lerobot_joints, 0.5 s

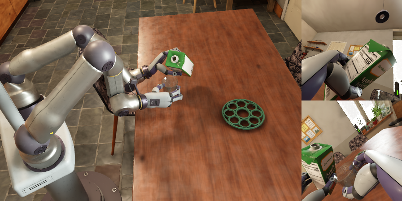R joints -9 45 130 19 -75 58, 596 -184 891, 80 53 -29, 55 -84 0, 55, tips 17 13 137, 25 84 138, 5 84 138, -11 28 71. L joints -27 73 89 2 -82 29, 693 -121 935, 68 -73 -12, -59 -43 -69, 62, tips 18 -11 137, 26 -89 138, 5 -90 138, -15 -90 133. Camera 128 -947 1697, 31 65 -70, 86 -50 -8
{"right_j1.pos": -9.3, "right_j2.pos": 45.3, "right_j3.pos": 130.4, "right_j4.pos": 18.9, "right_j5.pos": -74.9, "right_j6.pos": 57.9, "right_grip.pos": 52, "right_thumb_x.pos": 16.9, "right_thumb_y.pos": 12.6, "right_thumb_z.pos": 136.7, "right_index_x.pos": 25.4, "right_index_y.pos": 83.9, "right_index_z.pos": 138.0, "right_middle_x.pos": 5.5, "right_middle_y.pos": 83.6, "right_middle_z.pos": 138.2, "right_ring_x.pos": -11.0, "right_ring_y.pos": 28.0, "right_ring_z.pos": 70.8, "left_j1.pos": -26.9, "left_j2.pos": 72.6, "left_j3.pos": 88.9, "left_j4.pos": 2.2, "left_j5.pos": -82.2, "left_j6.pos": 29.1, "left_grip.pos": 59, "left_thumb_x.pos": 17.5, "left_thumb_y.pos": -10.5, "left_thumb_z.pos": 136.8, "left_index_x.pos": 26.0, "left_index_y.pos": -89.2, "left_index_z.pos": 137.6, "left_middle_x.pos": 5.5, "left_middle_y.pos": -89.7, "left_middle_z.pos": 137.6, "left_ring_x.pos": -15.3, "left_ring_y.pos": -90.0, "left_ring_z.pos": 133.3}

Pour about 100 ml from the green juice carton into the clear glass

{"right_j1.pos": -9.5, "right_j2.pos": 45.1, "right_j3.pos": 130.4, "right_j4.pos": 19.1, "right_j5.pos": -74.8, "right_j6.pos": 57.8, "right_grip.pos": 38, "right_thumb_x.pos": 19.0, "right_thumb_y.pos": 45.0, "right_thumb_z.pos": 130.7, "right_index_x.pos": 24.5, "right_index_y.pos": 66.6, "right_index_z.pos": 134.8, "right_middle_x.pos": 5.5, "right_middle_y.pos": 65.2, "right_middle_z.pos": 132.6, "right_ring_x.pos": -10.9, "right_ring_y.pos": 27.7, "right_ring_z.pos": 71.5, "left_j1.pos": -23.7, "left_j2.pos": 72.8, "left_j3.pos": 89.7, "left_j4.pos": -3.7, "left_j5.pos": -89.5, "left_j6.pos": 21.2, "left_grip.pos": 45, "left_thumb_x.pos": 22.2, "left_thumb_y.pos": -45.9, "left_thumb_z.pos": 129.8, "left_index_x.pos": 25.0, "left_index_y.pos": -72.4, "left_index_z.pos": 135.6, "left_middle_x.pos": 5.5, "left_middle_y.pos": -82.0, "left_middle_z.pos": 136.6, "left_ring_x.pos": -15.3, "left_ring_y.pos": -86.3, "left_ring_z.pos": 133.3}
